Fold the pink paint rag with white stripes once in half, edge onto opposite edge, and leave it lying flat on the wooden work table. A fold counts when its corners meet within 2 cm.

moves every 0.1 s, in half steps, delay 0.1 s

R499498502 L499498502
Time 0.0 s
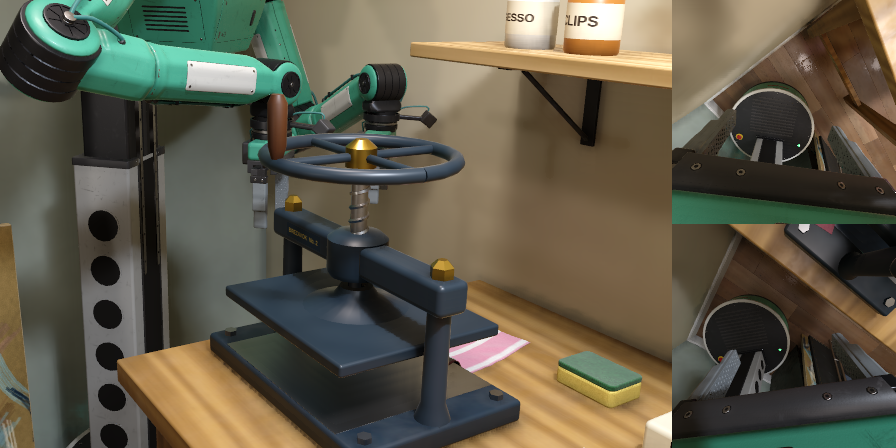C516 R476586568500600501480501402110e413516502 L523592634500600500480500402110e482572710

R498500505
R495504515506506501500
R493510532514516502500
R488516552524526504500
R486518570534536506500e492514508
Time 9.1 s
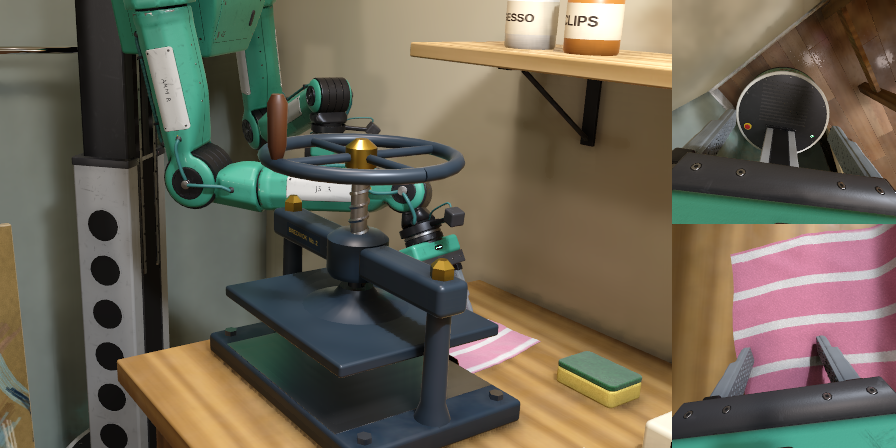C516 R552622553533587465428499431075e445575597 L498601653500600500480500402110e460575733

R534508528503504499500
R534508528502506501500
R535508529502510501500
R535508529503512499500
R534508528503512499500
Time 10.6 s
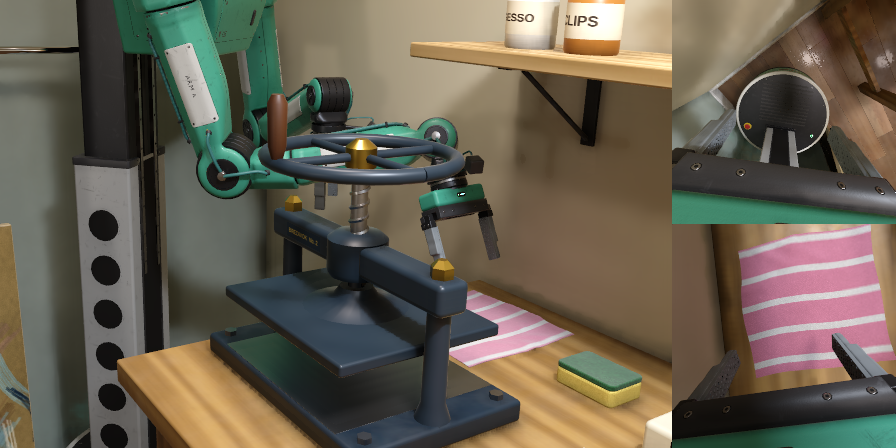C516 R556602576525590465418500442110e452573604 L498601653500600500480500402110e460575733

R445448546507498505500e472508494
R457460533505498504500e481506503
R475478517e492502508
R490492507
hold
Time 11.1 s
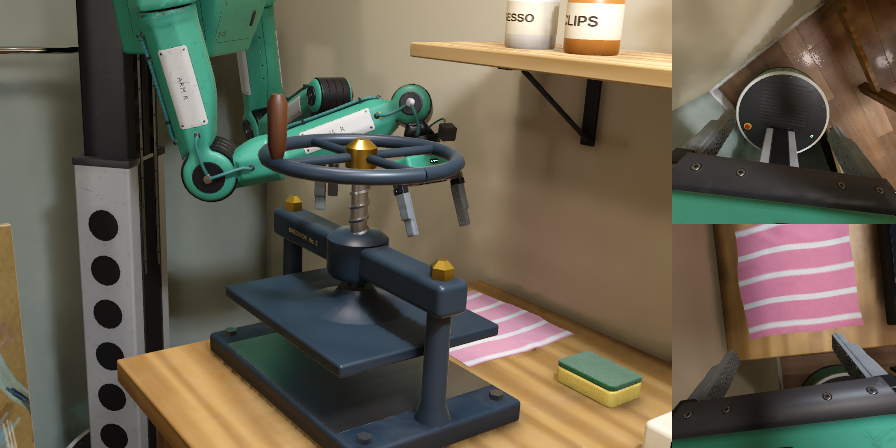C516 R547594583523592468419500441110e447574604 L498601653500600500480500402110e460575733

hold
R522508481500488500460
R546520459500474500460
R567528442499464497460
R578532438500460496460
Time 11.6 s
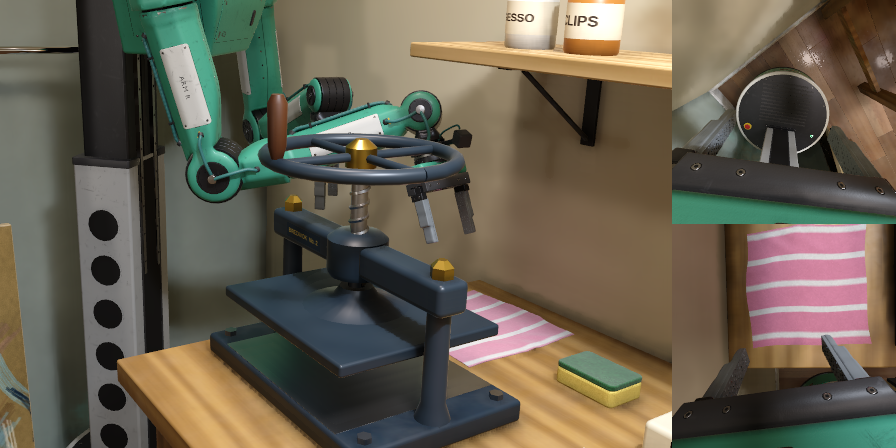C516 R554597578527592471427500431076e450574600 L498601653500600500480500402110e460575733

R582532434499456497460
R582532434499456497477
R582532434500456496500
R582532434500454496500
R579532435498456495500
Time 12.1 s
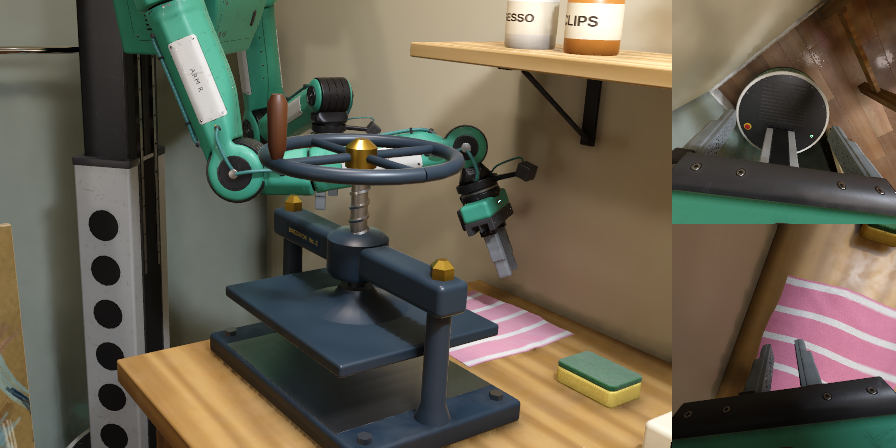C516 R576606560537591483459500409026e462569581 L498601653500600500480500402110e460575733

R578530438498456495500
R564526450499464497500
R550518461499472497500
R527508479499484497500
hold
